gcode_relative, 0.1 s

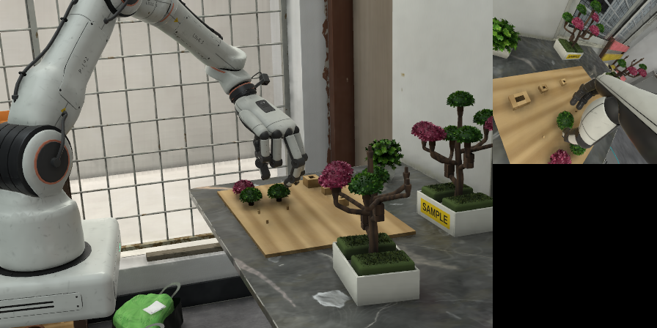R 547 375 73, 0 0 -100, 60 -80 0, 60, tips 22 26 177, 34 107 178, 9 107 178, -14 57 94, -30 55 85. Base. Camera 289 -1169 544, 11 96 -27, 99 -13 -6

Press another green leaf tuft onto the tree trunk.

G91 G1 X0.1 Y0.1 Z-8.1 A0.0 B0.0 C0.0 S60.5
